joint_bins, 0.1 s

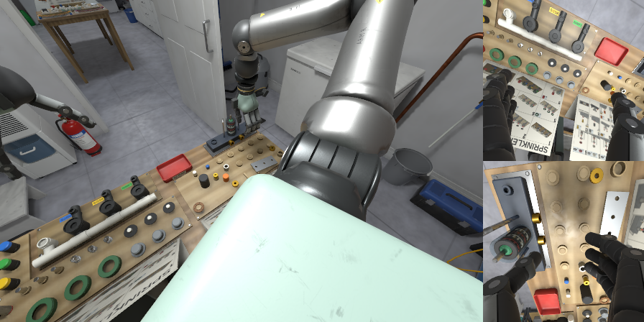R joints -2 115 -13 110 -66 19 -47, 383 -541 151, 0 1 -100, -93 36 0, 58, tips 0 -39 145, 23 37 147, 0 37 146, -23 36 147. L joints 133 -14 -122 57 -83 58 -119, 556 -67 363, 0 0 -100, 0 -100 0, 126, tips 0 76 145, 23 -74 147, 0 -74 147, -23 -74 147. Torso joints 729. Camera 94 -67 621, 33 -52 -79, -84 -54 0

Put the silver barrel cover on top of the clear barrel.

144 128 108 139 132 123 135 117 128 128 128 128 128 128 128 128 128 128 128 128 128 128 128 128 128 128 128 255 128 128 128 128 128 128 128 128 128 128 128 128 128
